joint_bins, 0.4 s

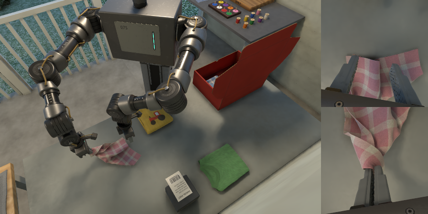R joints 86 13 -106 60 -72 11 6, 610 -162 879, -7 8 -99, 74 67 0, 3. L joints 86 0 -108 88 -71 -5 129, 480 5 869, 2 -2 -100, 75 66 0, 50. Torso joints 781. Base. Camera 866 322 1777, -55 -18 -82, -25 97 -5

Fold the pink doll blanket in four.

130 131 124 139 132 127 170 13 126 99 114 97 128 128 131 109 128 128 128 128
